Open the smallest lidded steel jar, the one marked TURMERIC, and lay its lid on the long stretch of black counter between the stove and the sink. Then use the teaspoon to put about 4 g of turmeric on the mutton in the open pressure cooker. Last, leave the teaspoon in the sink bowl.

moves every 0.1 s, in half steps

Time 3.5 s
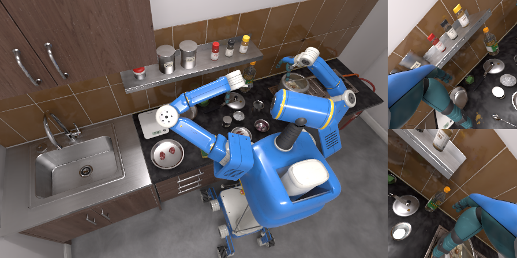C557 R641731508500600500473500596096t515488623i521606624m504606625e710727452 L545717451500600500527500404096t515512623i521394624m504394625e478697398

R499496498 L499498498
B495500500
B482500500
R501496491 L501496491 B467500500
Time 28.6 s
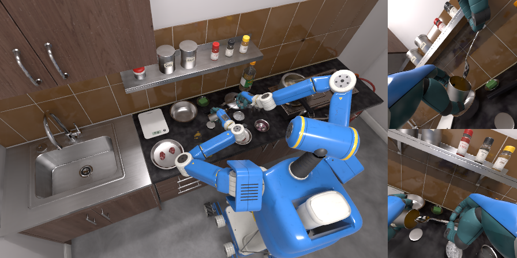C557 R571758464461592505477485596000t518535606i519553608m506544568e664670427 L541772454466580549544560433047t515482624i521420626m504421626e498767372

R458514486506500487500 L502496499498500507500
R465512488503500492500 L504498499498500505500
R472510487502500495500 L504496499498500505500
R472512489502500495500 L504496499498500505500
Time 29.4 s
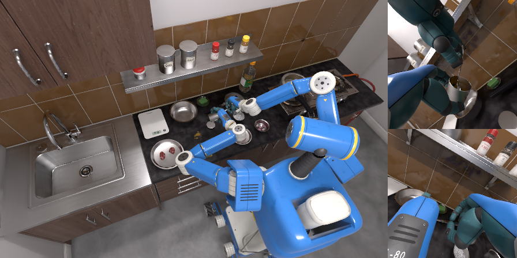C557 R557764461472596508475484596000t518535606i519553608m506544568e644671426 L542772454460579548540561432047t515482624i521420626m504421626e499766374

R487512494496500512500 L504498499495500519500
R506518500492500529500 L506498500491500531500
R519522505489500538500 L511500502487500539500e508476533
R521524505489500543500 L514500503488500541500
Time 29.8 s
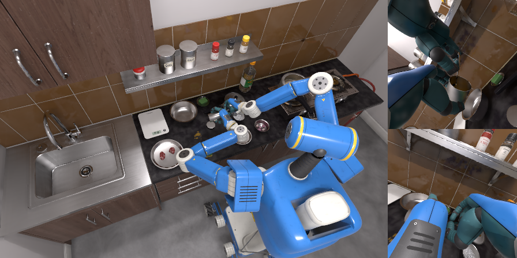C557 R556767460459591504477485596000t518535606i519553608m506544568e649678431 L541772454447573544528564428047t515482624i521420626m504421626e500764378

R517524504489500543500 L511500502488500541500
R511524500490500540500t501503499i500496497m500500499 L506500500489500538500e512492521
R506514498493500526500m500500498 L503498497493500526500
R503504497
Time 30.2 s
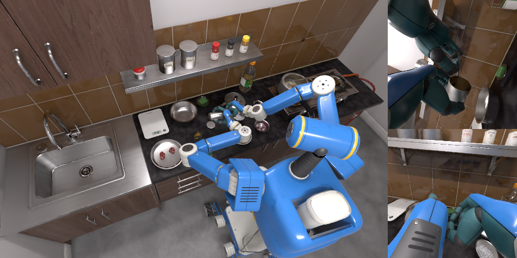C557 R557772461437578499481486597000t518535606i519553608m506544567e662693440 L542772454430560539512564424047t515482624i521420626m504421626e502761383

Ri501497498 L499496496t503464489i500518496m500519495
R500496496t500502499m500500501 L499496496501500497500
R508494499 L499496496504500488500e501520485
R516492502 L499494498508500476500
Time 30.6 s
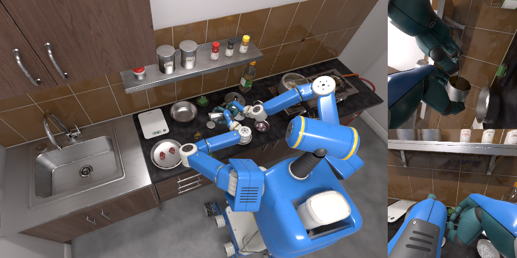C557 R558771461437577498481487597000t518535606i519553608m506544566e663694440 L542772454431561539514564424046t516482624i521421625m503422626e502762382

R521488505501500497500 L499494496509500469500
R523484504t500503499 L497492497509500469500
R530482506500500496500i500496498m500500499 L497494497508500471500
R538480509 L497494497509500473500
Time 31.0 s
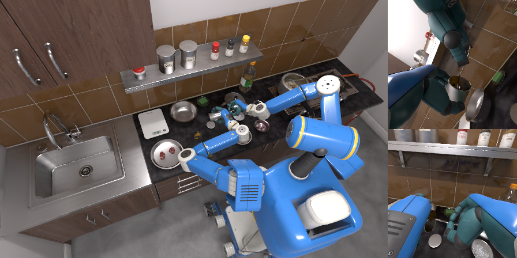C557 R562769462438579499481486597000t518535606i519553608m506544567e667691439 L542772454445572543527564428046t516482624i521421625m503422626e501767377

R543476511501500497500t500504499 L499496496510500475500
R545472511501500497500t501503499i501497498m500500499 L499496496508500476500
R542468509500500496500t500503499m500500501 L499496496508500476500
R537468507e538482483 L497494497508500476500
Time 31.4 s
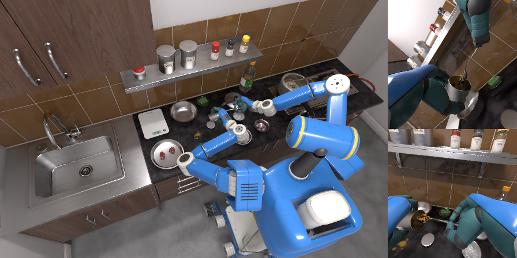C557 R571765465440580499481486597000t518535607i519553608m506544566e675687436 L542772454459578547538562431046t516482624i521421625m503422626e501770373

R523476504e529494491 L497496497504500483500
Rm500500501
hold
Ri500496497
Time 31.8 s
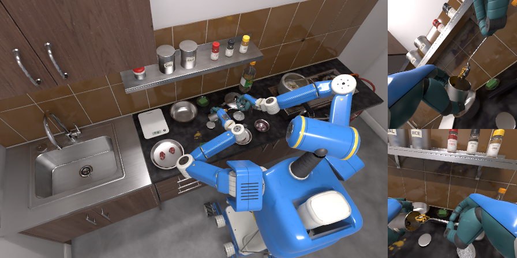C557 R573762465440580499480487597000t518535607i519553608m506544567e679686434 L542772454465580549543560433046t516482624i521421625m503422626e500771371

Rt500504498m500500499
Rm500500498
Rt501503499i501496498m500500499
hold
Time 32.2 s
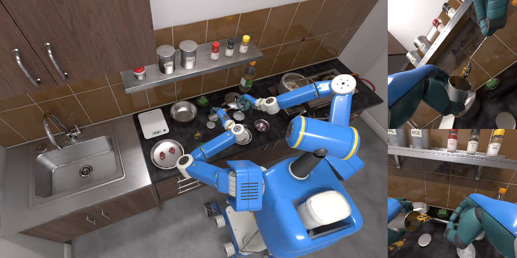C557 R573762465440580499481487597000t518535607i519553608m507544566e679686434 L541772454465580549543560433046t516482624i521421625m503422626e500771371

Rt500503499
Ri500497498m500500501
hold
hold
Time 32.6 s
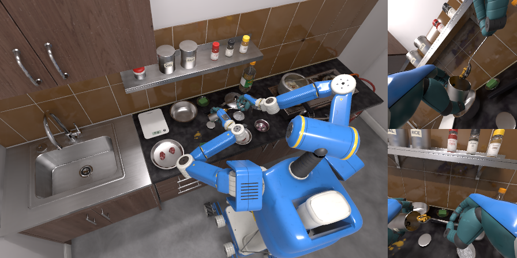C557 R573762465440580499481487597000t518535607i519553608m507544566e679686434 L541772454465580549543560432046t516482624i521421625m503422626e500771371

Rm500500501
hold
hold
Rm500500501
